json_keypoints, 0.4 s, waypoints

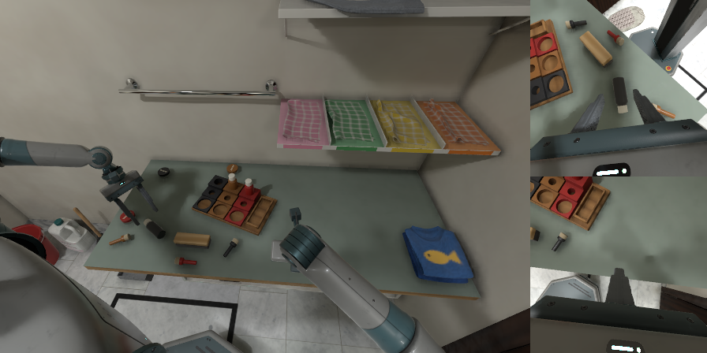R 487 -190 148, 34 16 -93, 42 -91 0, 0. L 392 385 90, -6 -46 -89, -99 15 -1, 68. Base. Camera 155 -303 834, 60 37 -71, 51 -86 -3
{"right": {"points": [446.1, -208.6, 259.2, 482.4, -180.6, 147.9, 490.8, -198.8, 147.8]}, "left": {"points": [398.7, 439.4, 196.5, 348.2, 391.4, 89.5, 434.9, 377.9, 90.5]}, "base": [0.0, 0.0, 0.000]}

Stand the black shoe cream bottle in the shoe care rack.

{"right": {"points": [446.3, -208.8, 259.1, 482.6, -180.7, 147.8, 490.9, -198.9, 147.7]}, "left": {"points": [395.5, 442.5, 180.2, 344.1, 392.7, 74.4, 431.0, 380.6, 74.3]}, "base": [-0.1, 0.2, 0.000]}
